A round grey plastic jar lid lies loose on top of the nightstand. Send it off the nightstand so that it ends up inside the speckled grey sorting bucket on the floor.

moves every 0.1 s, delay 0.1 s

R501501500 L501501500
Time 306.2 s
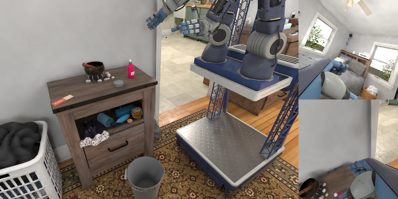C532 R498540513416552484508540591080t513490603i518589604m503590605r489590602e604464502 L525531419404513474478530593080t513510603i518411604m503411605r489410602e605468444

Lm500501500
Li498500500m500516499r500509501
L501500501i496500500m500537488r500536496
Li496500500m501547468r502554473
Li497500500m502536463r502545457
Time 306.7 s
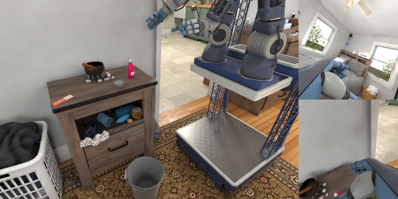C532 R498540513416552484508540591080t513490603i518589604m503590605r489590602e604464502 L525530419404513474478530593068t513510603i514411604m504447593r489445597e605468444

Lm502517472r502522462
Lr501504480
Lm500502494r500501493
Lm500500496r500500496
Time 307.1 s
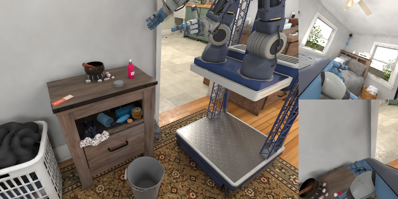C532 R498540513416552484508540591080t513490603i518589604m503590605r489590602e604464502 L525530419404513474478530593060t513511603i513411604m505464565r492467559e606468444

L497505503500502499500r500499496
L490511507500505497500
L482519512501509494500
L475525516501513492500
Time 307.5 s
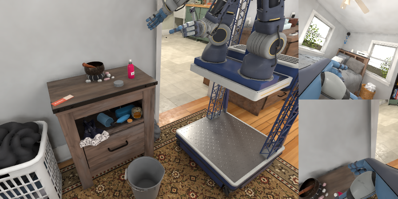C532 R498540513416552484508540591080t513490603i518589604m503590605r489590602e604464502 L520535422403518481487530594060t513511603i513411604m505463562r492466555e602469443

L471529519501515491500
L469531520501515490500
L470531520501515490500
L470530519501516490500
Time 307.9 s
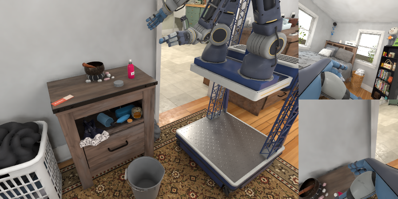C532 R498540513416552484508540591080t513490603i518589604m503590605r489590602e604464502 L507548431405531502512529595060t513511603i513411604m505463562r492466555e591474440

L470530519501516490500
L470531519501515490500
L470531519501515490500
L470531520501516490500
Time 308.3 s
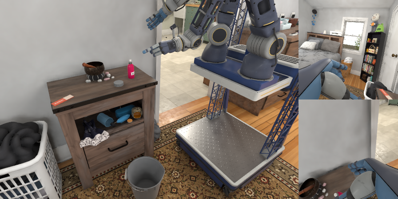C532 R498540513416552484508540591080t513490603i518589604m503590605r489590602e604464502 L494562440414545524537524590060t513511603i513411604m505463562r492466555e581480436

L470531520501516490500
L470531520501515490500
L470532520501515490500
L470533520501515490500
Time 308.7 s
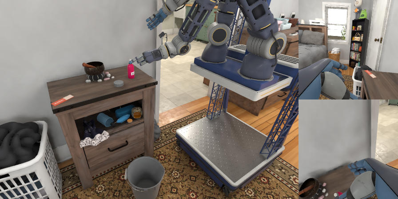C532 R498540513416552484508540591080t513490603i518589604m503590605r489590602e604464502 L481576450429557542560516579060t513511603i513411604m505463562r492466555e571489432

L471533520501515490500
L472533520501515490500
L473533520501515491500
L475533520501514492500
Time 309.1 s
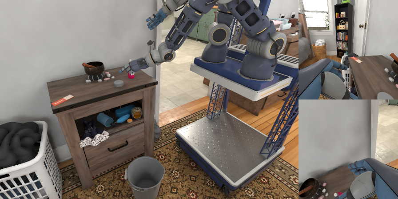C532 R498540513416552484508540591080t513490603i518589604m503590605r489590602e604464502 L469591459450565557577505563060t513511603i513411604m505463562r492466555e561502428

L481528516501509494500
L489521511
L495512507500501500500
L499505503
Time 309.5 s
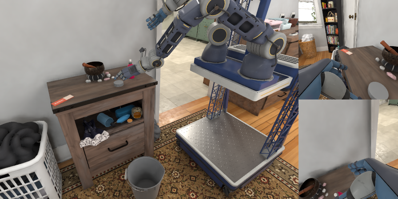C532 R498540513416552484508540591080t513490603i518589604m503590605r489590602e604464502 L463600464458567561583500556060t513511603i513411604m505463562r492466555e555511428

hold
hold
L500500501
L497504506
L493509513
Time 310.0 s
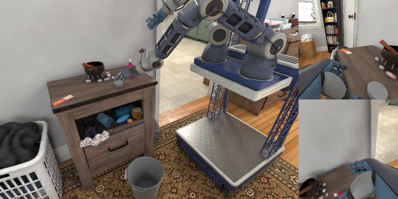C532 R498540513416552484508540591080t513490603i518589604m503590605r489590602e604464502 L463600465458567561583500556060t513511603i513411604m505463562r492466555e554512429

L488515520
L485519525
L485523526
L486524523500499500500
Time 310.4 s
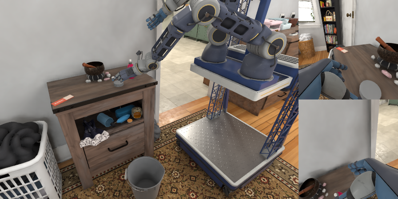C532 R498540513416552484508540591080t513490603i518589604m503590605r489590602e604464502 L457607474458567561583500556060t513511603i513411604m505463562r492466555e548520437

L489522519
L492519514
L495514508
L497508505
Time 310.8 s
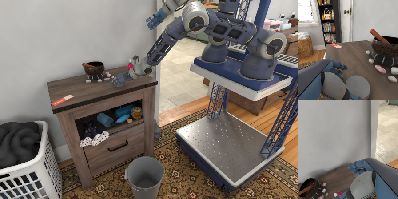C532 R498540513416552484508540591080t513490603i518589604m503590605r489590602e604464502 L453616481458567561582500557060t513511603i513411604m505463562r492466555e545529444

L499504503
hold
hold
hold
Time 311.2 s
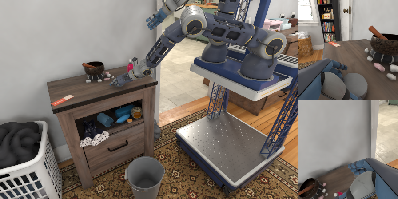C532 R498540513416552484508540591080t513490603i518589604m503590605r489590602e604464502 L452618482458567561582500557060t513511603i513411604m505463562r492466555e545530444

hold
hold
L502500499
hold
L501500500
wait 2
Lt500495501i500505501
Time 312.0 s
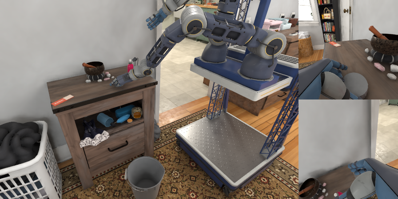C532 R498540513416552484508540591080t513490603i518589604m503590605r489590602e604464502 L452618482458567561582500557060t513511603i513411604m505463562r492466555e545530444

Lt500488501i500511501
Lt500487501i500515501
Lt500487500i500513500
Lt500489500i500506500
Lt500494500i500505500
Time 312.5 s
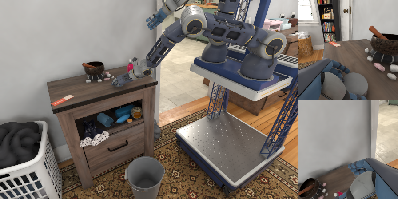C532 R498540513416552484508540591080t513490603i518589604m503590605r489590602e604464502 L452618482458567561582500557038t513496604i513427605m505463562r492466555e545530444

Li500505500
Lt500492500i500512500m500500498r500500498
Lt501486499i501516499m500500497
Lt501485499i501516499r500500497
Lt501484499m500500497
Lm500500497r500500498
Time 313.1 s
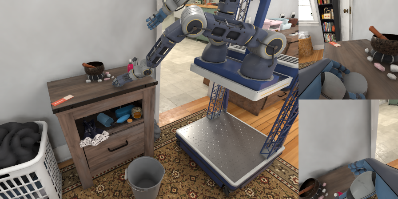C532 R498540513416552484508540591080t513490603i518589604m503590605r489590602e604464502 L452618482458567561582500557035t513494605i513429605m505463559r492466552e545530444

Lr500500498
Lm500500497r500500498
hold
R501501501 L501499500m500500498r500500498
R501500503 L501493499m500500498r500499498
R501497505500501500500 L503484497
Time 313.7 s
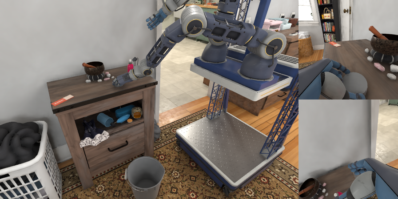C532 R498540514416552484508540591080t513490603i518589604m503590605r489590602e604464502 L452616482458567561582500557035t513494605i513429605m505463555r492466549e545529444

R502493509500503500500 L509474488
R503491514500505500500 L516469479m500499499r500499499
R503488518500506500500 L522474468
R503486520500506501500 L527485460499500499500
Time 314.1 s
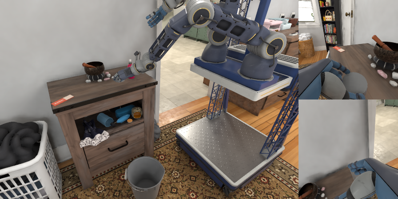C532 R498536519415552490514540591080t513490603i518589604m503590605r489590602e607464502 L458605473458567561582500557035t513494605i513429605m505462553r492465548e550517436

R504487519500505501500 L530496456
R504489516500505500500 L531504457499500500500
R503492511 L530513458499500500500
R502496507500502500500 L529519459499499499500
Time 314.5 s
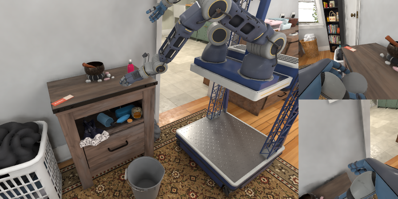C532 R500530526415552495519540590080t513490603i518589604m503590605r489590602e609465502 L471606454458569559582501557035t513494605i513429605m505462553r492464548e557512420

L527525460
L526529462499500499500
R501501501 L524534465
L522537468499500499500
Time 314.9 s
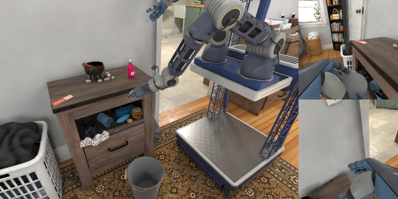C532 R500530527415552496520540589080t513490603i518589604m503590605r489590602e609465502 L482618437459570558582500558035t513494605i513429605m505462553r492464548e560519405

L521541470
L519543473499499500500
L516544477499499500500
L513543482
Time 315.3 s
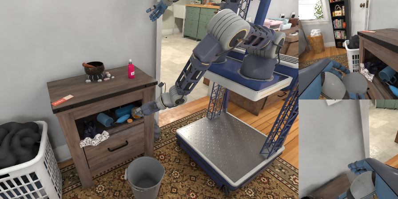C532 R500530527415552496520540589080t513490603i518589604m503590605r489590602e609465502 L489636426459571557581500559035t513494605i513429605m505462553r492464548e562534394

L509534487499500499500
L506522492
L503510497
L501503499500499500500
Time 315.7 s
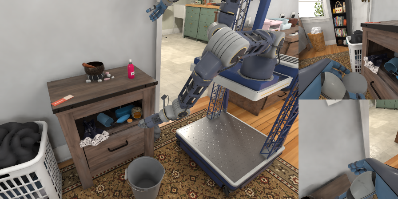C532 R500530527415552496520540589080t513490603i518589604m503590605r489590602e609465502 L492647421459572556581500559035t513494605i513429605m505462553r492464548e562543391

L500500501
hold
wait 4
R502502501
hold
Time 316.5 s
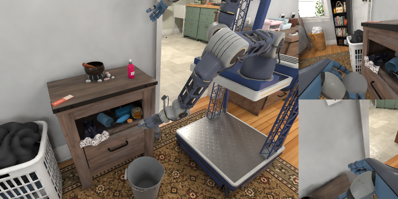C532 R500530527415552496520540589080t513490603i518589604m503590605r489590602e609465502 L492647422459572556581500559035t513494605i513429605m505462553r492464548e562543391

R501501501
hold
L500501501
R501504500e501504499 L500504501e498499503
R501509500e501508499 L500508500e499503502
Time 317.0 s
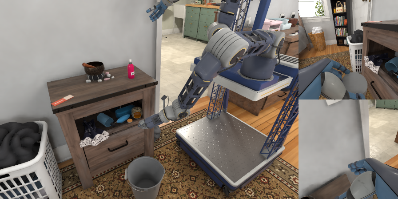C532 R500531527415552496520540589080t513490603i518589604m503590605r489590602e609465502 L492647422459572556581500559035t513494605i513429605m505462553r492464548e562543392

R501513500e501512500 L501512500e500508501
R501515500e501515500 L501515500e501512500
R501519501e501518500 L501519501e501515500
R501523501e500520500 L500522500e501518500
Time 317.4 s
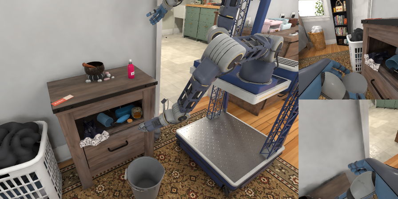C532 R500537527415552496520540589080t513490603i518589604m503590605r489590602e609471502 L492654422459572556581500559035t513494605i513429605m505462553r492464548e561550392

R500526500e498521501 L500525500e500521500
R500526500e499521500 L500525500e500522500
R501524501e500521500 L501523500e500520500
R501522501e501521500 L501521500e501518500
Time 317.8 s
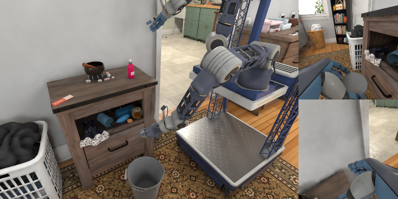C532 R500548527415552496520540589080t513490603i518589604m503590605r489590602e608480502 L492664422459572556581500559035t513494605i513429605m505462553r492464548e561560392

R501521500e502521500 L500521500e501517500
R501521500e501521500 L500521500e500518500
R501520501e502520500 L501520501e500516500
R501521501e501520500 L501521501e500517500
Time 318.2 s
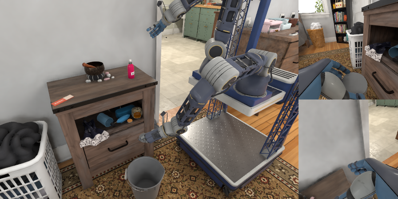C532 R500557527415552496520540589080t513490603i518589604m503590605r489590602e608489502 L492673422459572556581500559035t513494605i513429605m505462553r492464548e561569392

R501521501e501520500 L500520500e501517500
R501521500e501520500 L500519500e501516500
R501520500e501520500 L500519500e501515500
R501520500e501520500 L501520500e500516500
